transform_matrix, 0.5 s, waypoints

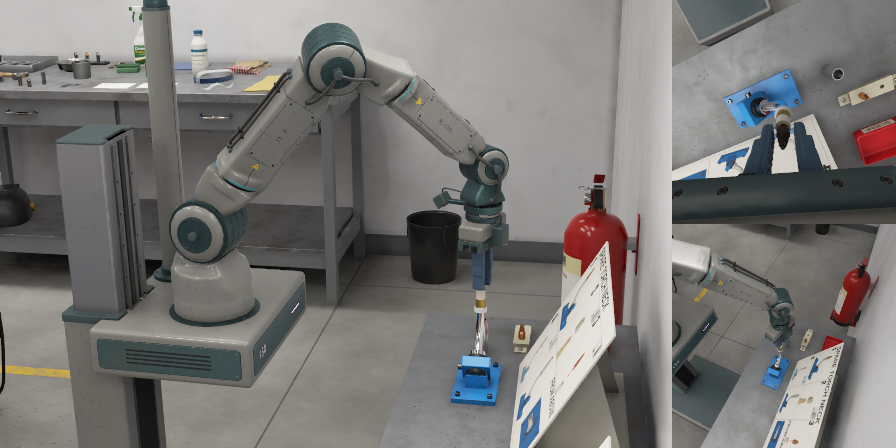R 526 163 191, 0 0 -100, 29 96 0, 21. Base. Camera 743 -1686 918, -24 92 -31, 97 25 -3
matrix: -0.956 0.292 0.002 0.526 0.292 0.956 -0.001 0.163 -0.002 -0.001 -1.000 0.191; gripper: 0.021
base: 0.000 0.000 0.000

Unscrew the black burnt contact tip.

matrix: -0.925 0.380 0.004 0.526 0.380 0.925 0.002 0.164 -0.003 0.003 -1.000 0.192; gripper: 0.019
